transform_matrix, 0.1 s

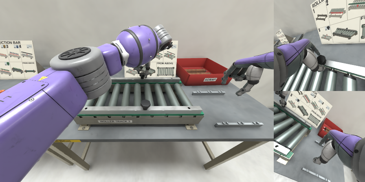R 482 -357 1002, 0 0 -100, 100 0 0, 36, tips 15 12 124, 15 82 126, 7 44 74, -10 41 66. L 684 -30 947, 0 0 -100, -76 -65 0, 29, tips 15 -16 125, 15 -77 126, 7 -43 74, -10 -40 66. Base. Head 0 39. Camera 202 0 1204, 78 0 -63, 0 -100 0
right matrix: -0.001 1.000 -0.002 0.482 1.000 0.001 0.001 -0.357 0.001 -0.002 -1.000 1.002; gripper: 0.036; thumb: 0.015 0.012 0.124; index: 0.015 0.082 0.126; middle: 0.007 0.044 0.074; ring: -0.010 0.041 0.066
left matrix: 0.649 -0.761 0.004 0.684 -0.761 -0.649 -0.002 -0.030 0.004 -0.002 -1.000 0.947; gripper: 0.029; thumb: 0.015 -0.016 0.125; index: 0.015 -0.077 0.126; middle: 0.007 -0.043 0.074; ring: -0.010 -0.040 0.066
base: 0.000 0.000 0.000
head: 0.001 0.678

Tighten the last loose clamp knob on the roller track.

right matrix: -0.001 1.000 -0.002 0.481 1.000 0.001 0.000 -0.357 0.000 -0.002 -1.000 1.002; thumb: 0.015 0.011 0.124; index: 0.015 0.081 0.125
left matrix: 0.649 -0.761 0.004 0.684 -0.761 -0.649 -0.002 -0.030 0.004 -0.002 -1.000 0.946
